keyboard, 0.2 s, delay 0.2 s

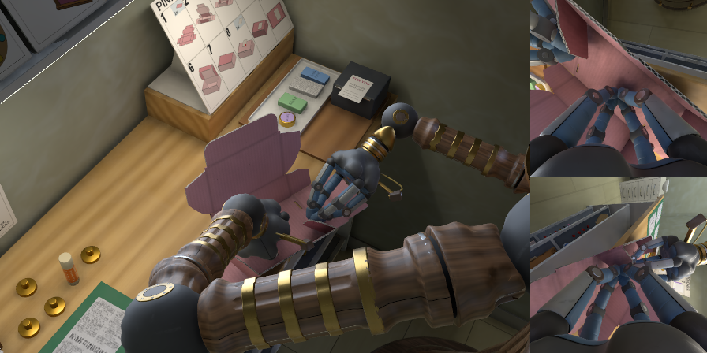R 157 1134 841, -64 50 -58, -74 -61 29, 0, tips 0 -6 179, 9 3 180, -2 10 181, -11 0 179. L 44 1158 798, 18 87 45, 43 34 -83, 0, tips 0 7 179, 9 -2 180, 1 -12 180, -9 -2 180. Base. Camera 1983, 3 77 64, 100 -4 0

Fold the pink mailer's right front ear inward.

R> d10 r2 w23
